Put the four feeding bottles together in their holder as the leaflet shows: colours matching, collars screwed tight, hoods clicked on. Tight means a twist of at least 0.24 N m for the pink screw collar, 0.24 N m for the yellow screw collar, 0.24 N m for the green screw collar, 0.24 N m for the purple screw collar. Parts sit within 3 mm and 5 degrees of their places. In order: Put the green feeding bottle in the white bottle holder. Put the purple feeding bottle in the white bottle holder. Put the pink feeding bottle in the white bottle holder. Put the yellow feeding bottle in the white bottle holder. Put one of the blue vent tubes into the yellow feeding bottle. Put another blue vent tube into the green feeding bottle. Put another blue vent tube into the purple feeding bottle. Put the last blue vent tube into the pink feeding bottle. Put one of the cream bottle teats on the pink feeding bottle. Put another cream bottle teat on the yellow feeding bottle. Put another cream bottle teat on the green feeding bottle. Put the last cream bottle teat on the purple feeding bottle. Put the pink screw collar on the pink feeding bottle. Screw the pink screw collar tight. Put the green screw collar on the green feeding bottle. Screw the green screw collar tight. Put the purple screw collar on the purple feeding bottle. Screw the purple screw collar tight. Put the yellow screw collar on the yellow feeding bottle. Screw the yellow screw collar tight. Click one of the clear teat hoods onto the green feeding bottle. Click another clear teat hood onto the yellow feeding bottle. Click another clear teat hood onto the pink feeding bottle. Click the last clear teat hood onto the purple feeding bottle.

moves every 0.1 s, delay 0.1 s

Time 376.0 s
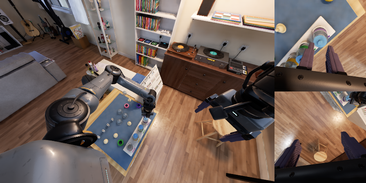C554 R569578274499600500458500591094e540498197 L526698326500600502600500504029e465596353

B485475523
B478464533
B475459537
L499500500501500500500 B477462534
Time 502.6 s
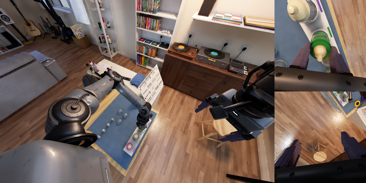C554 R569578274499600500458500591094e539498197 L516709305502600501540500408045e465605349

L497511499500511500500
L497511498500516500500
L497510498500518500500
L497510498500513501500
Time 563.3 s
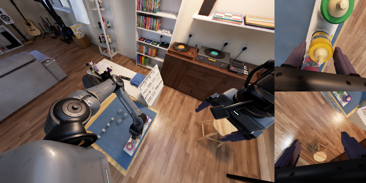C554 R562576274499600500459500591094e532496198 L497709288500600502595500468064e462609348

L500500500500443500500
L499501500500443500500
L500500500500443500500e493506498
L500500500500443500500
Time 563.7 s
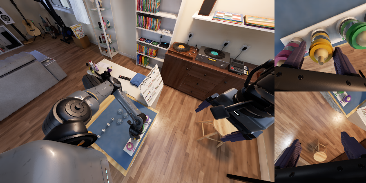C554 R562576274499600500459500591094e532496198 L496709289499600501585500552064e457612347

L501499500500443500500
L500500500500443500500
L500500500500444500500e493505496
L500501500500452500500
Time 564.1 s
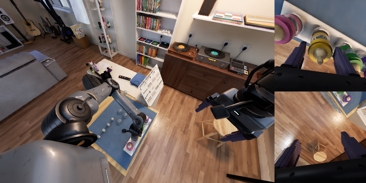C554 R562576274499600500459500591094e532496198 L496709289498600500514500599064e454615345

L501501500500462500500
L499501500500477500500
hold
hold
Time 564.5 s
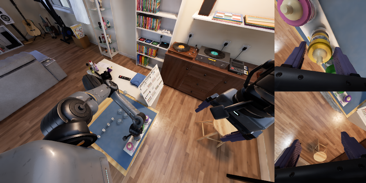C554 R562576274499600500459500591094e532496198 L495709289498600499467500594064e451617344

hold
L500499500500500500478
hold
L501500500
hold
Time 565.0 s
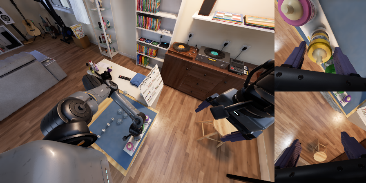C554 R562576274499600500459500591094e532496198 L495709289498600499467500594064e451617344

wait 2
L500502500
L500503500
L500504500
hold
L499504500500505500500
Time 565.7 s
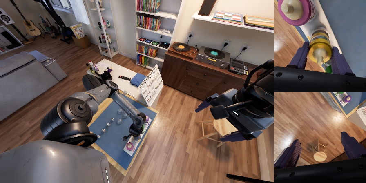C554 R569577274499600500458500591094e539497197 L501711288498600499466500594052e457618342

L499503500500517500500
L500503500500530500500
L500503500499539500500
L500503500499543500500
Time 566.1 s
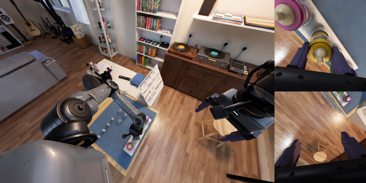C554 R562576274499600500459500591094e532496198 L495709289498600500492500600052e452616344

L499503500500545500500
L499503499500546500500
L499503499500545501500
L499503499500545501500
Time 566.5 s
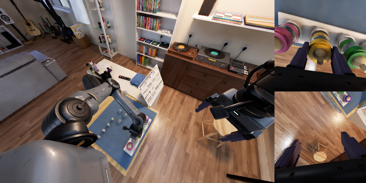C554 R562576274499600500459500591094e532496198 L496709290499600501556500583052e455614345

L499504499499546501500
L499504499499546500500
L498503499500545500500
L499503499500545501500
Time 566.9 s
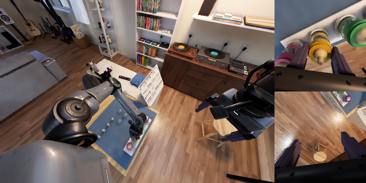C554 R562576274499600500459500591094e532496198 L497709289500600502596500529052e457612346

L499503499500546501500
L498504499500546500500
L498504499500545500500
L498503499500545501500
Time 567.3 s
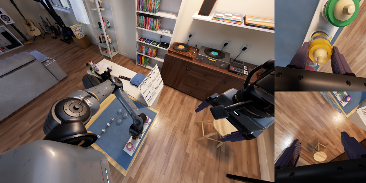C554 R562576274499600500459500591094e532496198 L498710289501600502592499461052e460610347

L498503499500546501500
L498504500500546500500
L498504500501546500500
L498503500501545500500
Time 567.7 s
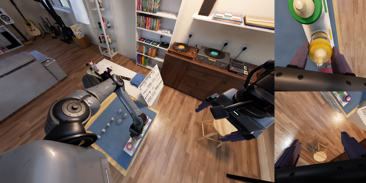C554 R562576274499600500459500591094e532496198 L498710288502600500547499412052e463608348

L498503500501545500500
L498504500501546500500
L498504500501546501500
L498503501500545501500
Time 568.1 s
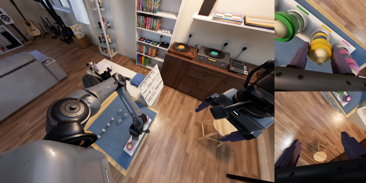C554 R562576274499600500459500591094e532496198 L497710287502600499480500402052e466605348

L498503501500545500500
L498504501501546500500
L498504501501546500500
L498503501501546500500
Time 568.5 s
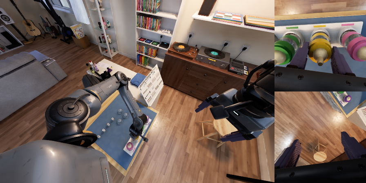C554 R562576274499600500459500591094e532496198 L496710287501600498422500437052e470603349

L498503501501545500500
L499504501500539500500
L499504501500531500500
L499503501501519500500
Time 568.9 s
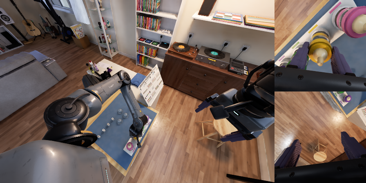C554 R562576274499600500459500591094e532496198 L495710287500600497400500503052e475599348

L499503501501508500500
hold
hold
L500500500500500500500
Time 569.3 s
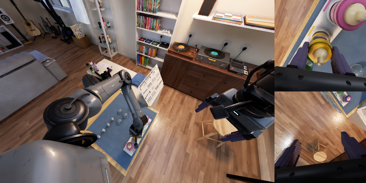C554 R562576274499600500459500591094e532496198 L495710287500600498401500515052e476599348

hold
hold
hold
L500500500500500500514
L500500500500500500512
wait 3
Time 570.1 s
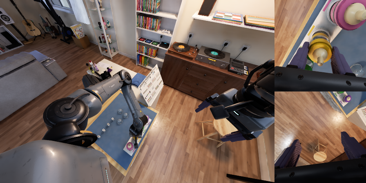C554 R562576274499600500459500591094e532496198 L495710288500600498401500515052e476599348

hold
L500500500500497500500
L499499500500484500500
L499498500500469500500
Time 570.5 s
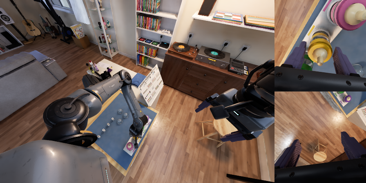C554 R562576274499600500459500591094e532496198 L495710288500600498401500513064e476599348

L499497500500457500500
L500497501500450500500
L500497501500447500500
L501496500500446500500
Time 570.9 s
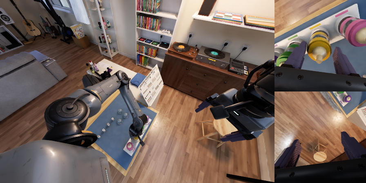C554 R562576274499600500459500591094e532496198 L495708287501600498411500454064e471602349

L500495500500446500500
L500496500500446500500e494503500
L500498500501446500500e495505499
L501499500501446500500
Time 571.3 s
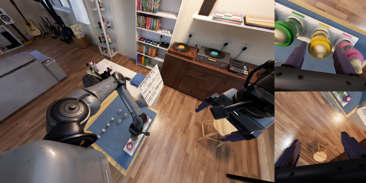C554 R562576274499600500459500591094e532496198 L496707287502600499475500403064e466604349

L499500500500446500500
L499500500500446500500
L500500499500446500500
L501500500500446500500e494505498
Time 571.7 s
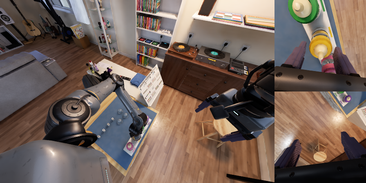C554 R562576274499600500459500591094e532496198 L497706288501600501563500422064e461609348

L500500501500446500500
L500500501500446500500
L499500500500446500500
L500500500500447500500
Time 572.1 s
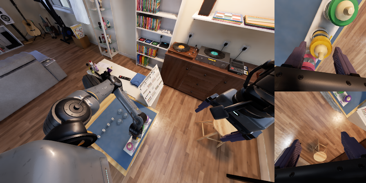C554 R569578274499600500458500591094e539498197 L503708288500600502599500485064e463612345

L500500500500456500500e497504498
L500500500500467500500
L501500500500482500500
hold
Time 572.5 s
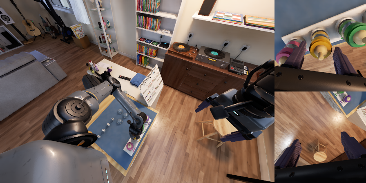C554 R562576274499600500459500591094e532496198 L497706290499600502587500549064e456612347

hold
L500500500500500500500
hold
L500500500500500500474
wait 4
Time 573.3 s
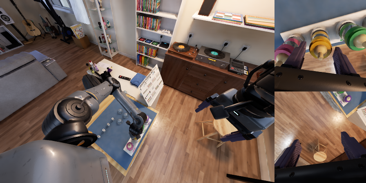C554 R562576274499600500459500591094e532496198 L497706290499600502585500553058e456613346

hold
hold
L500503500
L500506500
L500508500500500500490
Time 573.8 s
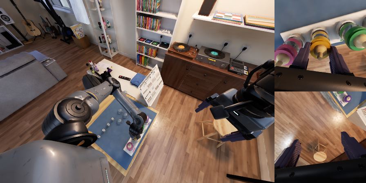C554 R569577274499600500458500591094e539497197 L503708288499600501584500554046e461614344

L499509499
hold
L499509499500502500500
L499509499500512500500
L499509499500524500500
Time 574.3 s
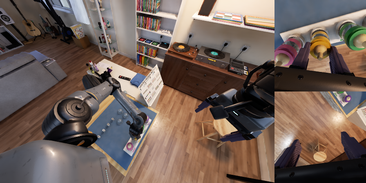C554 R569578274499600500458500591094e539498197 L503708288499600501585500553045e461614344

L499509499500536500500
L499509499500543500500
L499509499500545500500
L499509499500546500500
